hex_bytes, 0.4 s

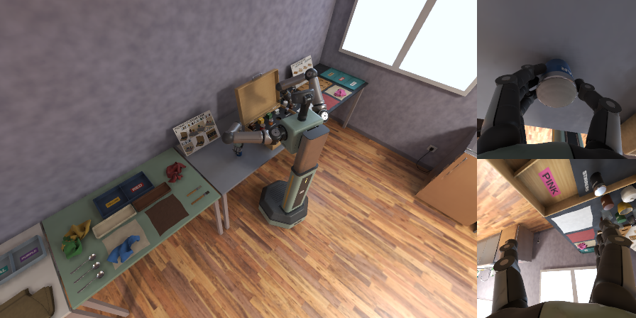R 516 1317 1868, 54 82 19, -34 0 94, 126, tips 0 -76 145, 23 74 147, 0 74 147, -23 74 147. L -12 1562 1443, 0 100 0, 60 0 80, 56, tips 0 37 145, 23 -24 147, 0 -36 147, -23 -29 147. Base. Camera 1618, -1 76 65, 100 1 0

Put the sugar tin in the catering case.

8008008008008008000008008008008008008008008008008008008007FF7F97D4800800800B5080072D7BD8008767D380088B7E880087B7E1800800800
